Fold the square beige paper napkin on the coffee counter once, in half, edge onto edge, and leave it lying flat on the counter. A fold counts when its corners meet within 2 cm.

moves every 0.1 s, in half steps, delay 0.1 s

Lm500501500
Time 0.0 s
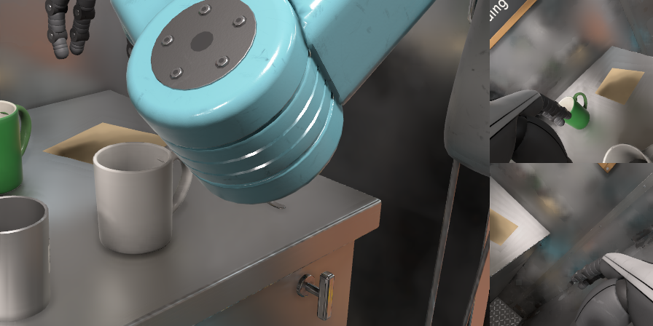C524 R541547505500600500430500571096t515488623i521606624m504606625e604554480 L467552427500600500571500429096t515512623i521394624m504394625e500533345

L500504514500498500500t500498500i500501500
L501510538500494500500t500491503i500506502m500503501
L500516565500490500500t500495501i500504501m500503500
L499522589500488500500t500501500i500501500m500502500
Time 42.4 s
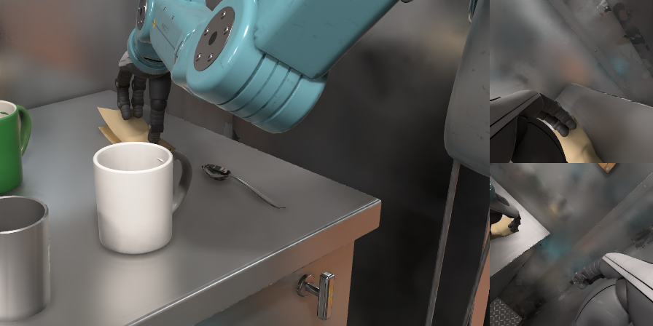C524 R541547505500600500430500571096t515488623i521606624m504606625e604554480 L466595496494599512548513413059t515490624i521416626m504416625e503544401

L499518503482500491500i500497500
L498514501486500493500
L498508501492500496500t501502500
L500508500496500498500
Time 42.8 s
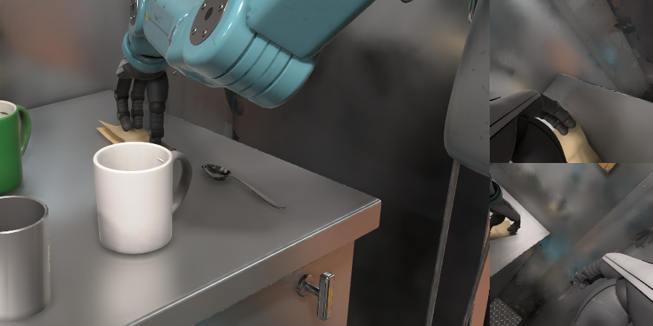C524 R541547505500600500429500571096t515488623i521606624m504606625e604554480 L466598497499600502548502412064t515492624i521414626m504414625e502541407

hold
hold
L503506498500506500500
L508506494500514500500t501502501
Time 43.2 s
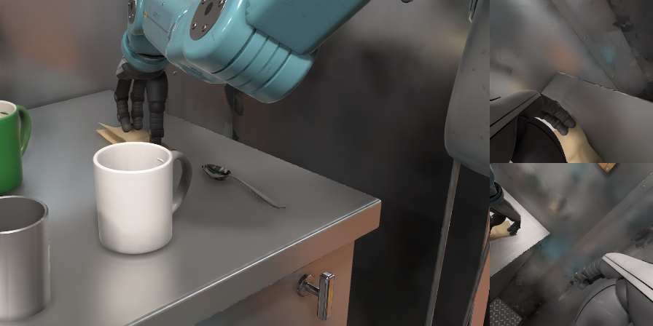C524 R541547505500600500429500571096t515488623i521606624m504606625e604554480 L466598497500600501547501412064t515493624i521414626m504414625e502540407

L513506494500524500500
L516506492500532500500m500499500
L518506491500536500500
L518506491500536500500t500499500i500501500m500501500
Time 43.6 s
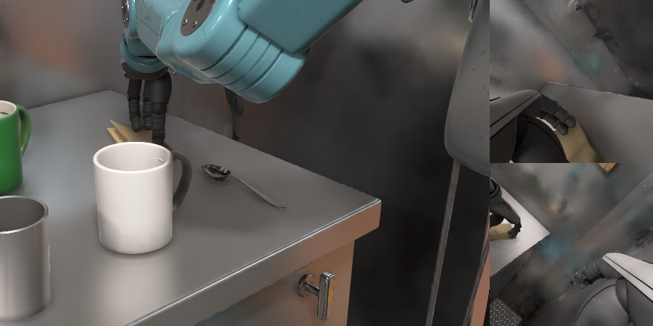C524 R541547505500600500430500571096t515488623i521606624m504606625e604554480 L469597496500600501527501404065t515494625i521413626m504413625e499539405

L518506491500536500500t500494500i500504500m500503500
L518506491500536500500t500489500i500507500m500504500
L518506491500536500500i500507500m500504500
L518506491502536499500m500504500
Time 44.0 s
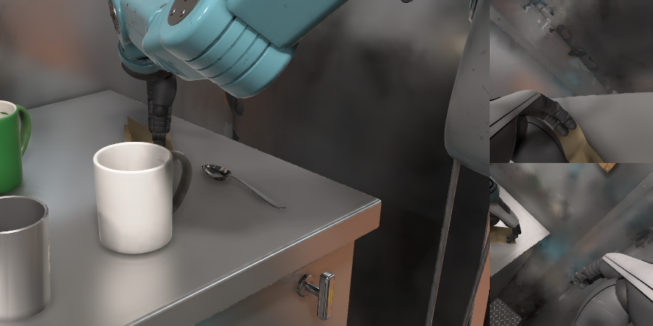C524 R541547505500600500429500571096t515488623i521606624m504606625e604554480 L473597494500600500502500400054t514487625i521419626m504417625e497538404

L519506492502536499500t501496499i500503500m500504500
L519506492500536500500i500503500m500504500
L519506492500536500500m500504500
L519506492502534499500
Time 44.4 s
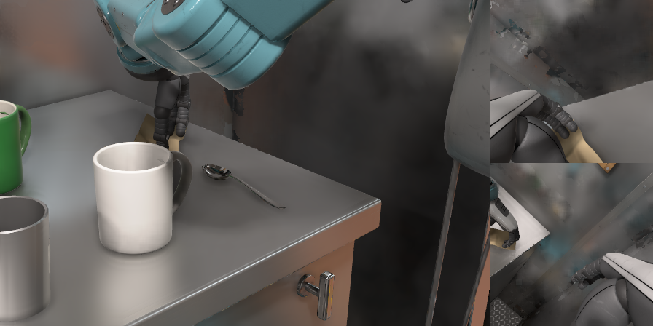C524 R541547505500600500430500571096t515488623i521606624m504606625e604554480 L477598493500600501476501403048t514485624i521422626m504421625e496536406

L516506492501528497500t501499500
L511506495499522498500m500502500
L507506496500512500500
L503506498i500501500
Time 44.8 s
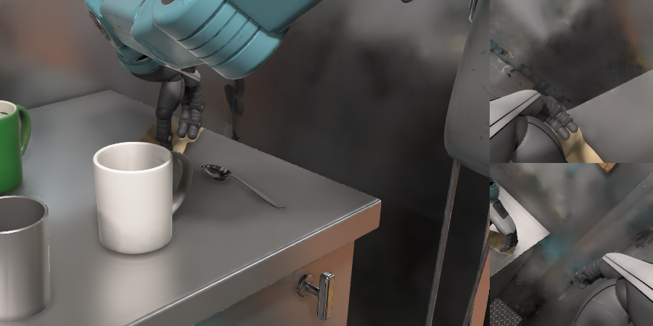C524 R541547505500600500429500571096t515488623i521606624m504606625e604554480 L479598492500600501461501408047t514485624i521423626m504423625e496535408

hold
hold
L499494498502500499500
L498480497505500497500
L495460496511500495500e485496474
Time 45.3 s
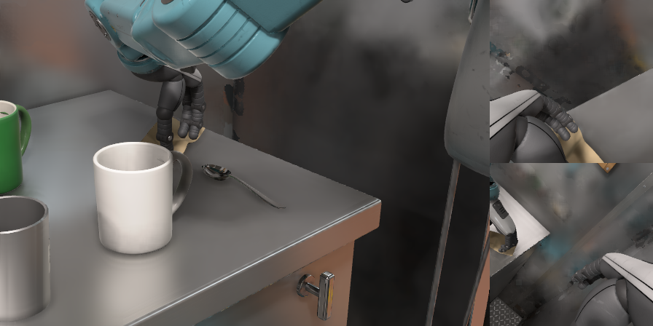C524 R541547505500600500429500571096t515488623i521606624m504606625e604554480 L479597492501600502461502408046t515484624i521423626m504424625e495535406

L494448494514500493500i500501500m500501500e482496466
L492442491514500493500t500505500i500495500m500494500
L491446489511500495500t500509500i500490500m500489500
L492466496
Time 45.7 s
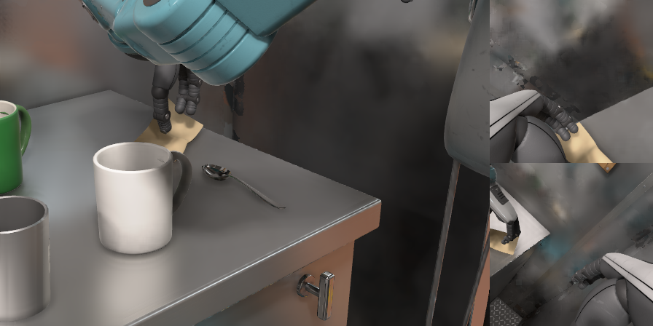C524 R541547505500600500430500571096t515488623i521606624m504606625e604554480 L478586491505599511461512409050t515486624i521421626m504421625e492534399

hold
L500500500
L500500500
Lt500495500i500502500m500503500
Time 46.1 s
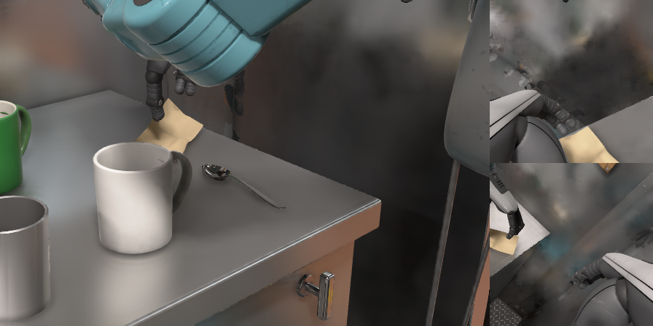C524 R541547505500600500429500571096t515488623i521606624m504606625e604554480 L477583490505599512461514409064t515493624i521414626m504413625e491534399

L503498501500490500500t500489500i500508500m500509500
L508498502499480498500t500487500i500511500m500512500
L511498502496472498500t500488500i500511500m500512500
L513498501496466498500t500490500i500512500m500512500
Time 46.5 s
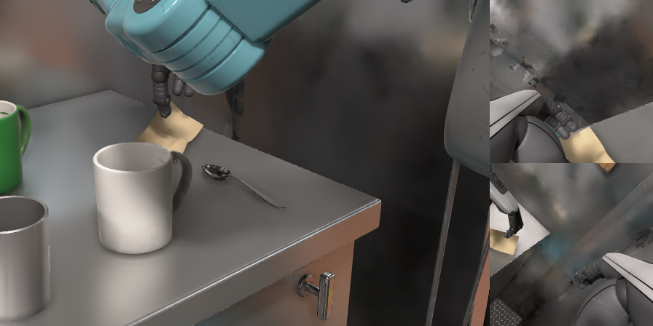C524 R541547505500600500429500571096t515488623i521606624m504606625e604554480 L478582490505599512473513405041t515480624i521424626m504425625e492535396

L514498503496462498500t500500499i500502500m500501500
L515498504496460498500t501489498i500509498m500504499
L515498504495460496500t500498500i500504500m500504500
L515498504495462496500m500505500
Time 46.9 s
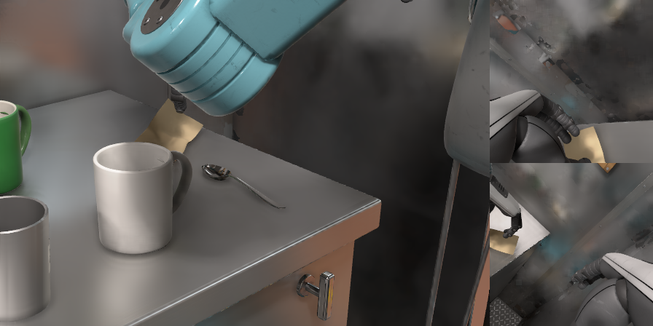C524 R541547505500600500430500571096t515488623i521606624m504606625e604554480 L481582491503599510501510400025t516472623i521433625m504431625e494539393

L515498504496462498500t500501500i500500501m500501500
L515500504496462498500t501487497i500509498m500504499
L515500504494462499500t500500501i500500499m500501500
L513500506493460497500t500499500i500502499m500502500
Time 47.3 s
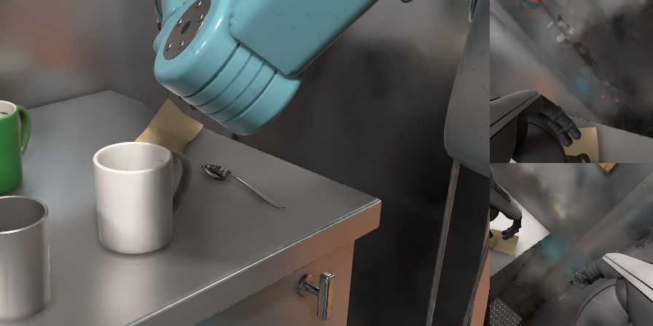C524 R541547505500600500430500571096t515488623i521606624m504606625e604554480 L484582492503600507529506404015t516467623i521438624m504435625e499543394

L512500507495460496500t499506502i500496501m500499501
L512502507496462498500
L514504507494462499500
L513504508494462499500i500499500m500499500
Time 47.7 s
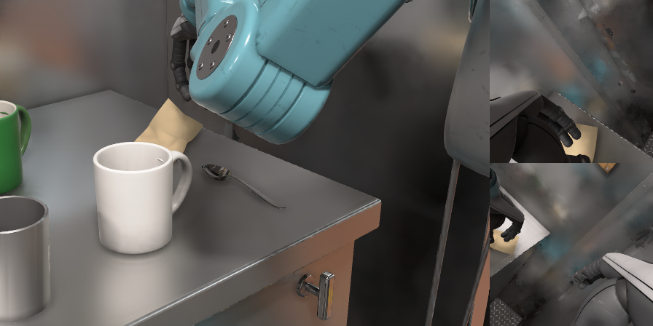C524 R541547505500600500430500571096t515488623i521606624m504606625e604554480 L487582493503600504555502416023t515473625i521434625m504434626e506546399

L511506509494462499500e523504531
L511506509496462498500e510496529
L511506509496462498500e511494534
L508506509494462499500
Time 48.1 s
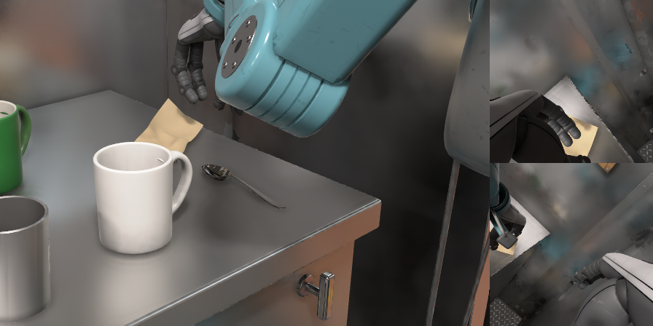C524 R541547505500600500430500571096t515488623i521606624m504606625e604554480 L489583495504600502576498435024t515473625i521434625m504433625e509546405

L508508509493462497500
L507508510496462498500
L505508511496462498500
L505508511496462498500
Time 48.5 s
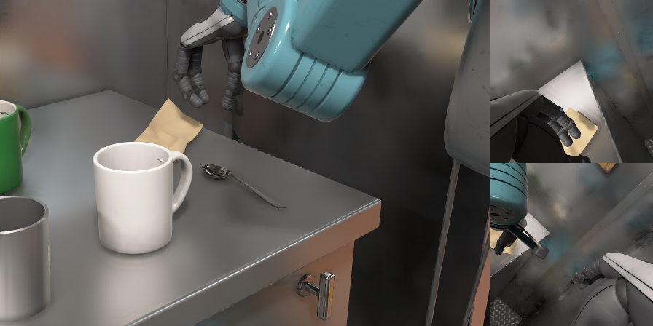C524 R541547505500600500430500571096t515488623i521606624m504606625e604554480 L491585497506600500591495459024t515473625i521434625m504433625e515546414

L504508509496468498500
L504508507497476499500e506486527
L502504503497486499500e497488517
hold
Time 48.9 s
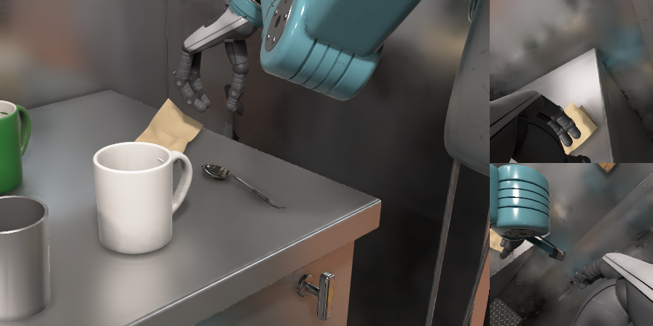C524 R541547505500600500429500571096t515488623i521606624m504606625e604554480 L491586498507600499597493477024t515473625i521434625m504433625e517543420

hold
hold
L484522484500500500500
L473544470500498500500
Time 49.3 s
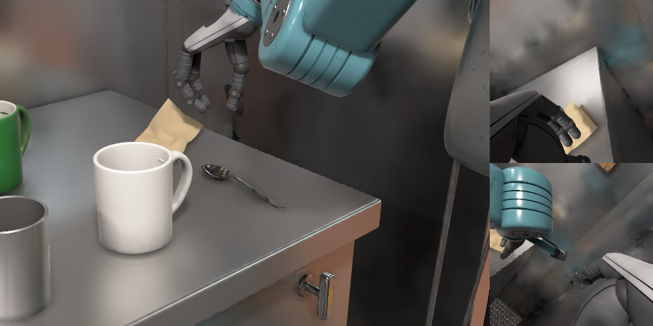C524 R541547505500600500429500571096t515488623i521606624m504606625e604554480 L490588497507600498597493477024t515473625i521434625m504433625e517544419

L476546475
L489534491
L494524499
L497520502
